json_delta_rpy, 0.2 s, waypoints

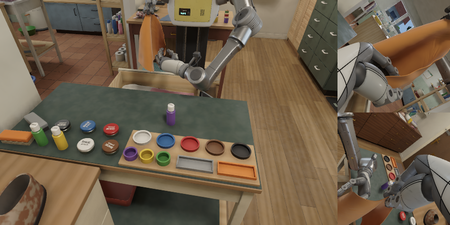R 570 -156 1142, 19 -4 -98, 66 74 10, 0, tips 17 42 136, 27 53 135, 6 53 137, -11 52 131. L 546 -96 959, -95 -30 10, -31 95 0, 12, tips 16 -36 134, 25 -64 136, 7 -65 135, -11 -65 131. Base. Camera 1506 62 1376, -77 -11 -63, -15 99 0

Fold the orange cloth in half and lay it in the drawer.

{"right": {"position": {"x": 0.7, "y": 0.7, "z": -0.5}, "rotation": {"roll": -0.4, "pitch": -0.1, "yaw": -0.4}, "thumb": {"thumb_x": 2.0, "thumb_y": 17.0, "thumb_z": -5.0}, "index": {"index_x": -3.6, "index_y": -8.9, "index_z": -3.3}, "middle": {"middle_x": -0.2, "middle_y": -5.5, "middle_z": -3.1}, "ring": {"ring_x": 0.0, "ring_y": 0.3, "ring_z": 0.4}}, "left": {"position": {"x": 0.0, "y": 0.1, "z": 0.0}, "grip": 0.09, "thumb": {"thumb_x": -0.1, "thumb_y": 0.2, "thumb_z": 0.3}, "index": {"index_x": 0.0, "index_y": 1.0, "index_z": 0.0}, "middle": {"middle_x": -1.0, "middle_y": 0.0, "middle_z": 0.0}, "ring": {"ring_x": 0.0, "ring_y": 0.2, "ring_z": 0.0}}, "base": {"forward": 0.0, "left": 0.8, "turn_left": 0.0}}
